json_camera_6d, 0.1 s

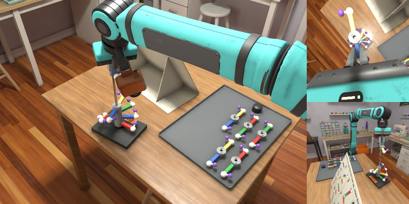R -116 -95 820, -13 45 89, 94 -22 25, 11. Camera 1524, 0 -75 -66
{"arm": {"position": [-0.116, -0.095, 0.820], "rotation": [-0.309, -0.867, 0.391, 0.942, -0.222, 0.251], "gripper": 0.011}}

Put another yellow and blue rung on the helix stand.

{"arm": {"position": [-0.116, -0.090, 0.825], "rotation": [-0.307, -0.867, 0.392, 0.943, -0.222, 0.248], "gripper": 0.000}}
